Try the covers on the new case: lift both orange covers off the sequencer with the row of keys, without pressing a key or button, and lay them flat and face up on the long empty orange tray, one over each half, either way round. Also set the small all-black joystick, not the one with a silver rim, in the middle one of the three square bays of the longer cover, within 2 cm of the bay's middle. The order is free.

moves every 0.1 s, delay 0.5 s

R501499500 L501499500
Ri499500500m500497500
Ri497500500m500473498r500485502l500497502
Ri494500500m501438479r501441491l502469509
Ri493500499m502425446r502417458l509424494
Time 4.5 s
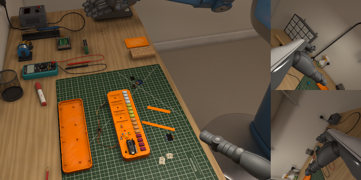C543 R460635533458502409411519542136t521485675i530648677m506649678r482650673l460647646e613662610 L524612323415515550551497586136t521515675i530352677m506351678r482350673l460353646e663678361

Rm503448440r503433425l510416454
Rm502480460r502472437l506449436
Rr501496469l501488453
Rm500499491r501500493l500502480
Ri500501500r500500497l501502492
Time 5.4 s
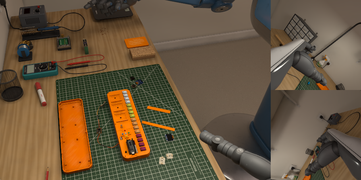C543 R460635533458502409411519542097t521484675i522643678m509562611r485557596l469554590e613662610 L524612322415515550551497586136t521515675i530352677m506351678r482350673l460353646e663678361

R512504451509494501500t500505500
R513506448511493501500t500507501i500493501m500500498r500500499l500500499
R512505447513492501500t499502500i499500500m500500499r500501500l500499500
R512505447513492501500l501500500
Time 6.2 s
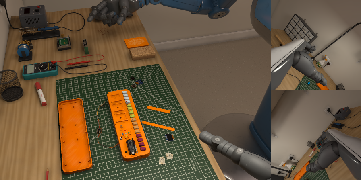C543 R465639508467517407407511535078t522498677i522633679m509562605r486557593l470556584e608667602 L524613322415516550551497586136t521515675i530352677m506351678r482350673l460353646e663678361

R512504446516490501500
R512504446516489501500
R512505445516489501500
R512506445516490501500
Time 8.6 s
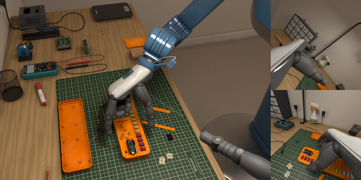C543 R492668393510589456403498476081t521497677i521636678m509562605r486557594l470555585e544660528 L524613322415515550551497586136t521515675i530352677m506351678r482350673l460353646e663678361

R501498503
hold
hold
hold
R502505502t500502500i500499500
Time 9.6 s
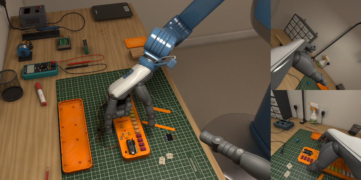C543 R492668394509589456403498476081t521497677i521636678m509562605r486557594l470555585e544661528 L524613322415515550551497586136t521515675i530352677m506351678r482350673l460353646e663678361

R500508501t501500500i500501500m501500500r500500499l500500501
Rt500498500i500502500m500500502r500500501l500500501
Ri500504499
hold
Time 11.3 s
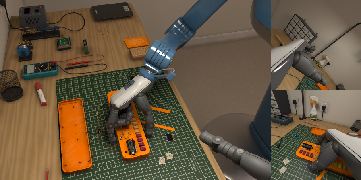C543 R493681395509589456403498476068t522505677i521627678m509562606r486557593l470556585e549665532 L524613322415515550551497586136t521515675i530352677m506351678r482350673l460353646e663678361

Rt500510500i501487500m500499495r500500496l501500496
R501495501t500512500i501487500m500500495r500500496e495496500
R501490501t500514500i501486500m500500495r500500496l501501496
R500483502i501486499m500500496r500500496l501501496
R500479501t501514499m501500496r500501496
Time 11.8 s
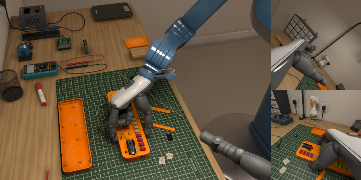C543 R493681395509589456403498476058t521512676i521620678m509562606r486557593l470556585e549665532 L524613322415515550551497586136t521515675i530352677m506351678r482350673l460353646e663678361

R500479501m501500496r500501496l500501497
R501483501m500500496r500501496l500501497
R501489501t501514500m500500496r499501496l500501497
hold
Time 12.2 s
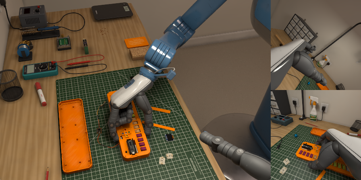C543 R493679395509589456403498476057t521512677i521618678m509562599r486557589l470556580e548664532 L524613322415515550551497586136t521515675i530352677m506351678r482350673l460353646e663678361

Rm500501497r499502498l500501498
hold
Rm500502498r500502499
R497497500
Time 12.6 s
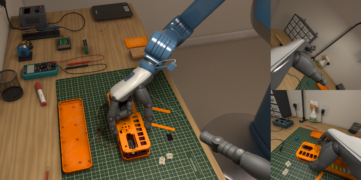C543 R493672395509589456403498476057t521512676i521618678m509562594r486558584l470557576e546662530 L524613322415515550551497586136t521515675i530352677m506351678r482350673l460353646e663678361

R489496498
R477495495
R466495492
R457496490500500500500e482481484
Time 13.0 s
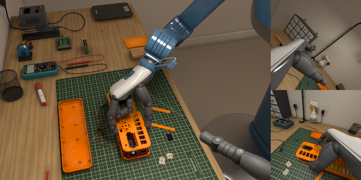C543 R493671395509589456403498476058t521511677i521618678m509563590r486560580l469559573e545662530 L524613322415515550551497586136t521515675i530352677m506351678r482350673l460353646e663678361

R452497488e480479482
R450498488e482479480
R450500488e484479478
R452503489
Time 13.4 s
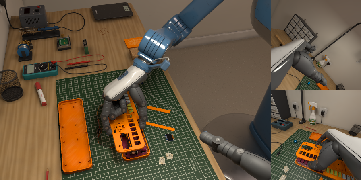C543 R486670393510589456403499476058t521511677i521618678m509564589r486560580l469559573e543660528 L524613322415515550551497586136t521515675i530352677m506351678r482350673l460353646e663678361

R456510490
R466515493
R478516496
R490512499
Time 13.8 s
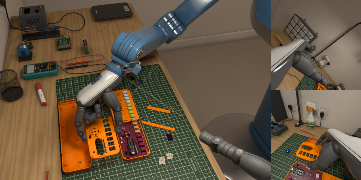C543 R466670388511589457403500475058t521511677i521618678m509564589r486560580l469559573e536652521 L524613322415515550551497586136t521515675i530352677m506351678r482350673l460353646e663679361

R497504501
hold
hold
hold
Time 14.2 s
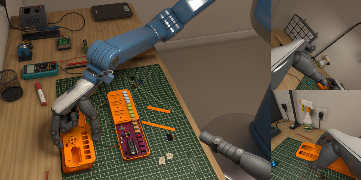C543 R450675383512589457403500474058t521511677i521618678m509564589r486560580l469559573e531644512 L524613322415516550551497586136t521515675i530352677m506351678r482350673l460353646e663678361

R501503501500501500500t502514499r500501499
R502505502
R502506502
R501505502
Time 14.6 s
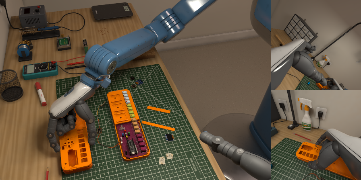C543 R448677383510589456403499475058t521511677i521618678m509564589r486560580l469559573e531644511 L524613322415515550551497586136t521515675i530352677m506351678r482350673l460353646e663678361

R501504501
R501502501
hold
hold
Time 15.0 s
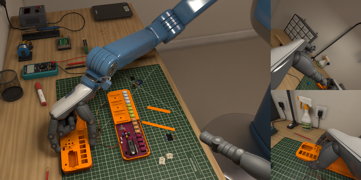C543 R448679383510589456403499476058t522511676i521618678m509564589r486561580l469559572e532645511 L524613322415515550551497586136t521515675i530352677m506351678r482350673l460353646e663678361

hold
Rt500507500i500494500
Rt499500500i500499500
R500499501499500500500t500499500i500501500
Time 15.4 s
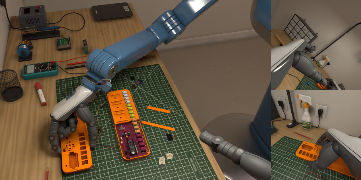C543 R448681383510589456403499476058t522511676i521618678m509564589r486561580l469559572e533646511 L524613322415515550551497586136t521515675i530352677m506351678r482350673l460353646e663678361

R500497501
R501493502t501500500i500501500
R501486501t500499500i500501500
R501479501t500495500i500505500m500500501r500500501l500500501
R502474502t500493500i501509500m500499507r500500504l501497504e492490499
R508473509t499491500i500511500m500499508r500498505l501497508e493493507
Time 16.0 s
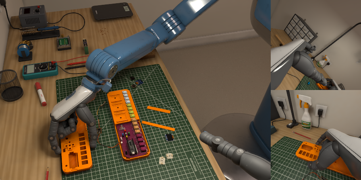C543 R448681383510589455403499476061t522510676i521619678m509564589r486561580l469559572e533646511 L524613322415515550551497586136t521515675i530352677m506351678r482350673l460353646e663678361

R514476517t500491500i500510500m500500508r500497509l500499505
R522484529t500494500i500507500m499500508r500499506l500500503
R529494537m499499507r499501505l501500502
R533500541501499499500i500501500m500499506r500500503l501500502
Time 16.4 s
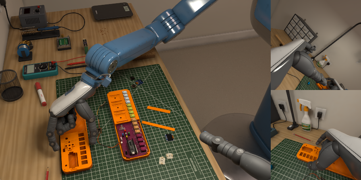C543 R448675383509589455403498477066t522507676i521623678m509564589r486561580l469559573e532645511 L524613322415515550551497586136t521515675i530352677m506351678r482350673l460353646e663678361

R533500541501499499500l500500502
R532499541r500499502l500500503e510512540
R532500541r500499502
R533500542
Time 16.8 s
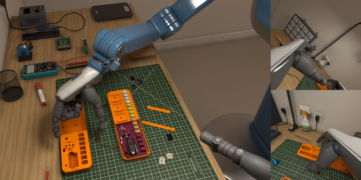C543 R453667389508589455403498477081t522497676i521635678m509563600r486558589l469556579e531646519 L524613322415515551551497586136t521515675i530352677m506351678r482350673l460353646e663678361

R533500541l501499501
R531502539
R528505535502498499500
R519511524
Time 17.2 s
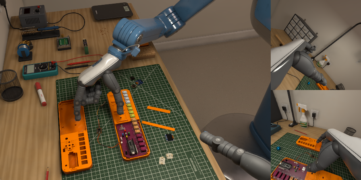C543 R468666408507589455403497477082t522496676i521636678m509562605r486558593l469556583e537654536 L524613322415515550551497586136t521515675i530352677m506351678r482350673l460353646e663678361

R509514512501499498500e506501513
R503511504
hold
hold
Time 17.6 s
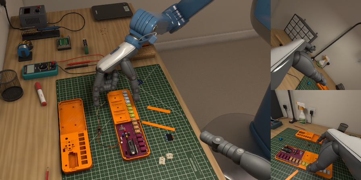C543 R481667424508589455403497477082t522496676i521636678m509562605r486557594l470555585e544659553 L524613322415515551551497586136t521515675i530352677m506351678r482350673l460353646e663678361

hold
R500508503500499500500t500503500i500498500
R498517503t500506500i500495500
R498522503500499500500t500506500i500495500
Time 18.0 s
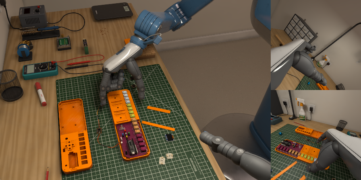C543 R485671429509589456403498476082t522496676i521636678m509562605r486557594l470555585e548660560 L524613322415515550551497586136t521515675i530352677m506351678r482350673l460353646e663678361

R500519502t500502500i500499500
R501512501t500507501i500494501m500500498r500500499l500500499
Rt500502500i500499500m499500500r499500500l500501500
Rt500505500i500495500m500500499r500500499l500500499
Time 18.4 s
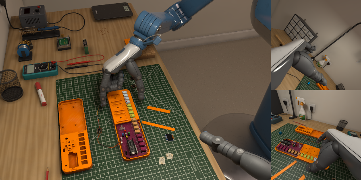C543 R485674429510590457403499475079t522498676i521635678m509562605r486557594l470555585e548660561 L524613322415515550551497586136t521515675i530352677m506351678r482350673l460353646e663678361

Rt500497500i500501500m500500501r500500501l500500501
Rt499500500
Rt500504500i500498500
Rt500509500i500493500
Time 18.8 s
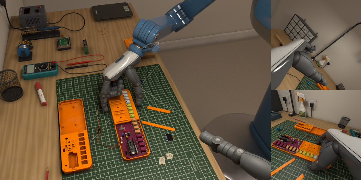C543 R484681430510590457403499475069t522505677i522629679m509562604r486557593l470555584e551662562 L524613322415515550551497586136t521515675i530352677m506351678r482350673l460353646e663678361

Rt500510500i500490500
Rt500510500i500490500
Rt500499500i500502500
Rt500503500i500498500m500500499r500500498l501500499
Rt500508500i500493500m500499495r500500496l501501496
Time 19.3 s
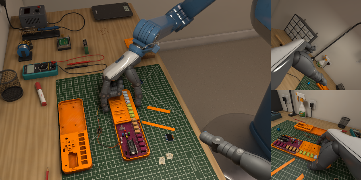C543 R484681430510590457403499475065t522508677i522627679m509562605r486557594l469555585e551662562 L524613322415515550551497586136t521515675i530352677m506351678r482350673l460353646e663678361

R501498501t501512500i501488500r500500496
R501493501m500500495r500500496l501501496
R500487501t500513499i501488499m500500495r500500496l501501496
R500483501r500500496
R501482501m500500496r500501496l500501497
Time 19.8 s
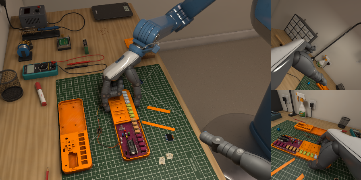C543 R484681430510590457403499475058t522513677i521622678m509562605r486557593l470555584e551662562 L524613322415515550551497586136t521515675i530352677m506351678r482350673l460353646e663678361

R501484501m500500496r500501496l500501497
R501488501m500500496r500501496l500501497
R501494501m500501496r499501496l500501497
hold
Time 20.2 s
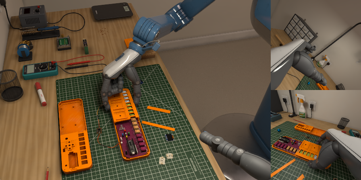C543 R484678430510590457403499475056t522514677i522620678m509561597r486557587l470557578e551662562 L524613322415515550551497586136t521515675i530352677m506351678r482350673l460353646e663678361

Rt501512499m500502498r499502498l500501498
hold
R499498501
R493497499
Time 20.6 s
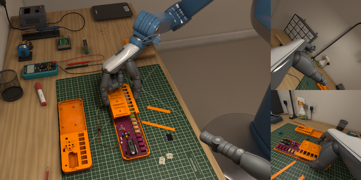C543 R484672430510590457403499475056t521514677i522620678m509562592r486558582l470558575e548660561 L524613322415515550551497586136t521515675i530352677m506351678r482350673l460353646e663678361

R484496497
R472495494e484489489
R462495492
R455496491
R453498490
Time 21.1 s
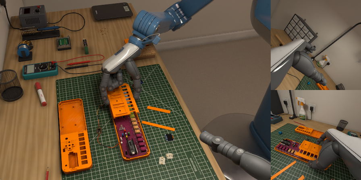C543 R484672429510590457403499475057t521514676i522620678m509564589r486560580l469560572e548660561 L524613322415515550551497586136t521515675i530352677m506351678r482350673l460353646e663678361

R452499490499500501500
R452501491
R454505491
R460509492
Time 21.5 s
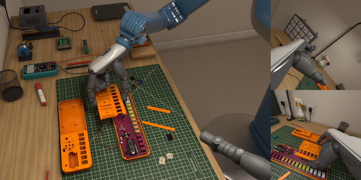C543 R471671426511590457403500474057t521514676i522620678m509564589r486560580l469560572e542656556 L524613322415516550551497586136t521515675i530352677m506351678r482350673l460353646e663678361

R471512495e492492484
R483511498e496497491
R493507500
R499502501500501502500
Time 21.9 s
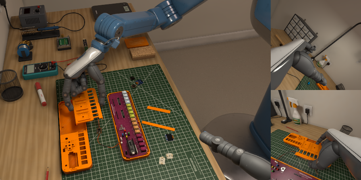C543 R451672422512590457404500473057t521514676i522620678m509564589r486560580l469560572e534650547 L524613322415515550551497586136t521515675i530352677m506351678r482350673l460353646e663678361

hold
hold
R501503502500502501500
R501505503500503501500
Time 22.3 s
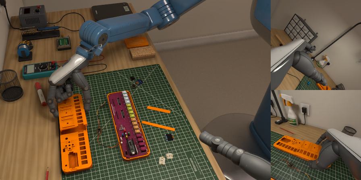C543 R440677419512589457404500473057t521514676i522620678m509564589r486560580l469560572e530646540 L524613322415515550551497586136t521515675i530352677m506351678r482350673l460353646e663678361

R502507502
R501505501
R501505501
R501502501
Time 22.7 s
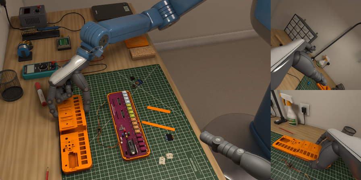C543 R439677419510590457403499474057t521514676i522620678m509564589r486560580l469560572e531647540 L524613322415515550551497586136t521515675i530352677m506351678r482350673l460353646e663678361

hold
hold
R501499501499500499500t501509500i500491500r500501499
Rt500503500i500497500
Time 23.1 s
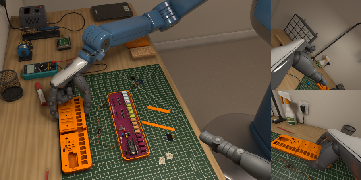C543 R439680419509590457403498476057t521514676i522620678m509564589r486560580l469560572e532648540 L524613322415515550551497586136t521515675i530352677m506351678r482350673l460353646e663678361

Rt500499500i500501500r500499500
R501497501r500499500
R501491501t500499500i500501500
R500483502t500499500
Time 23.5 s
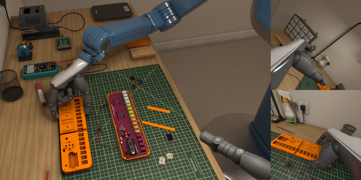C543 R440681419509590457403498476057t521514676i522620678m509564589r486560580l469560572e532649540 L524613322415515550551497586136t521515675i530352677m506351678r482350673l460353646e663678361

R500475502t500497500i500503500
R501473501t500493500i500506500m500499505r500499502l501498503
R501481501t500492500i500507500m500498510r500498509l500498505
Rt500495500i500503500m500498510l501497508
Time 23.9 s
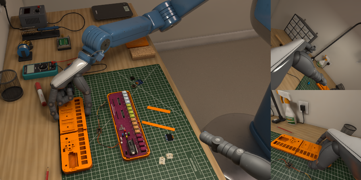C543 R440681419510589456403499476060t521512676i521622678m509564589r486559580l469560572e532649540 L524613322415515550551497586136t521515675i530352677m506351678r482350673l460353646e663678361

Ri500501500m500500508r500499504l501498506
Rm500500506r500500503l500500504
R502498502t500503500i500498500m500500505r500500506l501499505
R507495507500499500500t500506500i500494500
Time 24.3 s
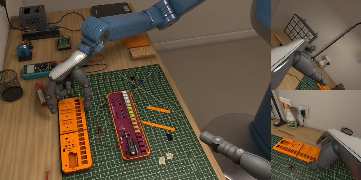C543 R440671419509589456403498477067t521507677i521627678m509563593r486559581l469558574e530647540 L524613322415515550551497586136t521515675i530352677m506351678r482350673l460353646e663678361

R513493514500498500500t500509500i500491500
R522493524500497500500t500510500i500490500
R531494531500495500500t500511500i500490500e510505536
R537498536501494500500t500510495i500490493e513504543
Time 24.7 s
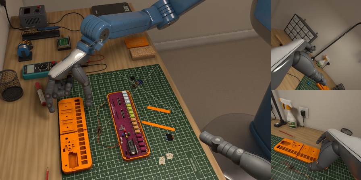C543 R440671419509589456403499476071t521504676i521629678m509562603r486557588l469556581e530646540 L524613322415515550551497586136t521515675i530352677m506351678r482350673l460353646e663678361

R539499538501492499500t500510488i500489487
R539500538501491498500t501509485i502491483
R538500538501491498500t500503491i502492486
R539500538501491498500t501503492i502492492
